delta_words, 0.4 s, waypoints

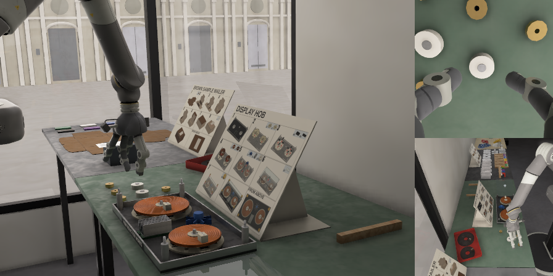R -250 367 1467, -1 100 -1, -64 1 77, 52, tips 0 -38 176, 30 124 157, 0 37 178, -30 123 159. Base. Camera 1292, -1 19 98, 100 4 0

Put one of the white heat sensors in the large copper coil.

R right 7 down 50 away 3 tipaway 1 cw 1 open 1t500499500i500499500m500500500r500502498
